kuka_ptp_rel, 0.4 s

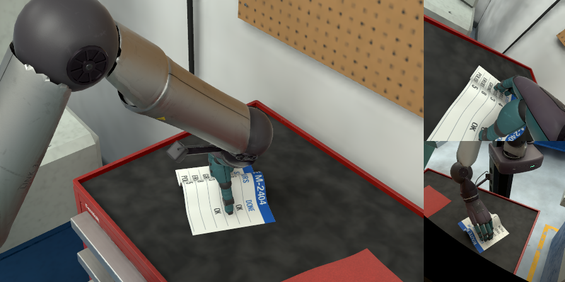R joints 58 36 12 97 44 39 -101, 468 -304 14, 1 -4 -100, 95 32 0, 89, tips 14 -1 125, 21 101 126, 4 105 125, -12 103 122, -28 102 103. Torso joints 719. Camera -317 -375 720, 79 9 -60, 12 -99 1

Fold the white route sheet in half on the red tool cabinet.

PTP_REL {A1 -0.49, A2 -0.09, A3 -0.45, A4 -0.44, A5 -0.62, A6 0.58, A7 1.06}
GRIP(62.6)
SET_thumb({thumb_x -0.8, thumb_y 7.0, thumb_z 0.7})
SET_index({index_x -0.1, index_y -6.0, index_z 0.9})
SET_middle({middle_x 0.0, middle_y -6.7, middle_z 1.0})
SET_ring({ring_x 0.1, ring_y -6.6, ring_z -0.4})
SET_little({little_x 0.0, little_y -3.8, little_z 2.9})
